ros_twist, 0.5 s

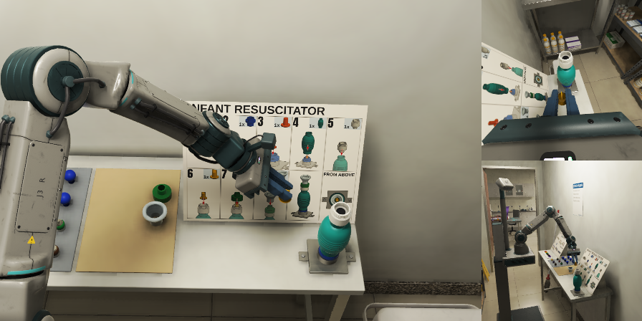R 457 -434 221, -9 -72 -68, -99 14 -1, 14. Camera -250 -291 1188, 63 -4 -77, -2 -100 4

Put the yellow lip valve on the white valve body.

twist: {linear: {x: -0.037, y: -0.126, z: 0.036}, angular: {x: 0.01, y: 0.00, z: -0.17}}
gripper: {position: 0.000}
